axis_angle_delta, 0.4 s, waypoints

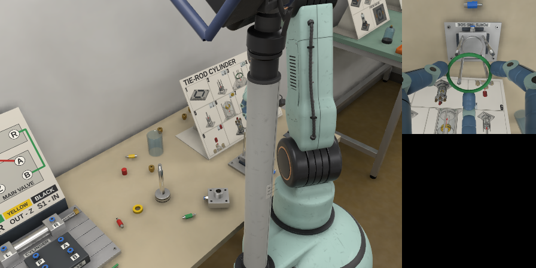R 322 -155 173, 1 -1 -100, 37 93 0, 51, tips 0 -38 147, 33 19 147, -21 12 146. Base. Camera -405 609 916, 64 -47 -61, -60 -80 0

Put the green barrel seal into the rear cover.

position: 0.0 0.6 -0.2; rotation: 0.99 -0.11 0.02 0.4; gripper: 3.7; thumb: 0.0 0.5 -0.1; index: -0.7 -0.4 -0.2; middle: 0.5 -0.3 -0.2
